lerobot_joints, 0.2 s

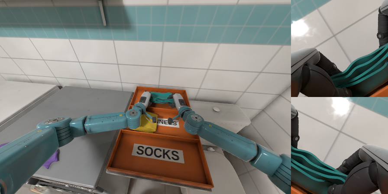R joints 60 34 -73 99 -26 -43 100, 644 -68 54, 64 36 -67, 72 2 70, 6, tips 15 33 125, 22 54 126, 4 54 127. L joints 65 28 -81 99 -25 -59 100, 639 47 53, 69 -24 -69, -71 -2 -70, 7, tips 16 -32 125, 21 -54 126, 4 -54 126. Torso joints 251. Base. Head 9 40. Camera 175 13 465, 76 11 -65, 15 -99 0
{"right_j1.pos": 59.5, "right_j2.pos": 33.8, "right_j3.pos": -72.6, "right_j4.pos": 99.1, "right_j5.pos": -25.5, "right_j6.pos": -42.9, "right_j7.pos": 99.6, "right_grip.pos": 7, "right_thumb_x.pos": 14.9, "right_thumb_y.pos": 32.5, "right_thumb_z.pos": 125.0, "right_index_x.pos": 21.6, "right_index_y.pos": 53.6, "right_index_z.pos": 125.9, "right_middle_x.pos": 4.1, "right_middle_y.pos": 54.0, "right_middle_z.pos": 126.8, "left_j1.pos": 64.9, "left_j2.pos": 27.9, "left_j3.pos": -81.1, "left_j4.pos": 99.0, "left_j5.pos": -25.2, "left_j6.pos": -59.2, "left_j7.pos": 100.2, "left_grip.pos": 7, "left_thumb_x.pos": 15.6, "left_thumb_y.pos": -31.9, "left_thumb_z.pos": 124.9, "left_index_x.pos": 21.3, "left_index_y.pos": -53.5, "left_index_z.pos": 126.3, "left_middle_x.pos": 3.9, "left_middle_y.pos": -54.4, "left_middle_z.pos": 125.9, "t1.pos": 251.4, "forward.pos": 0.0, "left.pos": 0.0, "turn_left.pos": 0.0, "pan.pos": 8.5, "tilt.pos": 40.2}

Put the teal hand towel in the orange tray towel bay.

{"right_j1.pos": 57.7, "right_j2.pos": 33.4, "right_j3.pos": -71.8, "right_j4.pos": 98.6, "right_j5.pos": -29.6, "right_j6.pos": -42.3, "right_j7.pos": 101.3, "right_grip.pos": 0, "right_thumb_x.pos": 17.2, "right_thumb_y.pos": 52.6, "right_thumb_z.pos": 118.5, "right_index_x.pos": 20.1, "right_index_y.pos": 41.7, "right_index_z.pos": 121.3, "right_middle_x.pos": 4.7, "right_middle_y.pos": 45.9, "right_middle_z.pos": 122.6, "left_j1.pos": 63.7, "left_j2.pos": 27.8, "left_j3.pos": -81.3, "left_j4.pos": 98.7, "left_j5.pos": -28.4, "left_j6.pos": -59.3, "left_j7.pos": 101.3, "left_grip.pos": 0, "left_thumb_x.pos": 17.1, "left_thumb_y.pos": -51.6, "left_thumb_z.pos": 118.3, "left_index_x.pos": 19.9, "left_index_y.pos": -39.8, "left_index_z.pos": 120.8, "left_middle_x.pos": 4.5, "left_middle_y.pos": -47.9, "left_middle_z.pos": 122.7, "t1.pos": 251.4, "forward.pos": 0.0, "left.pos": 0.0, "turn_left.pos": 0.0, "pan.pos": 8.5, "tilt.pos": 40.2}
